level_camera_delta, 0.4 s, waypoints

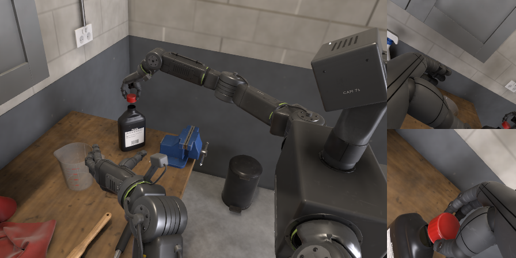R -190 565 1004, 0 100 0, -97 0 23, 31, tips 13 17 104, 20 61 105, 4 60 105, -9 36 47, -18 35 43. L -114 389 453, -2 20 98, 100 1 1, 81, tips 13 10 103, 18 -89 104, 3 -89 105, -11 -90 102, -24 -88 86. Camera 823, 6 57 82, 99 -11 0

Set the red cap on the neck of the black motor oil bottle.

R499524500500500500485t504534488i497481494m500483493r500500500l500500500 L499500500500500500500
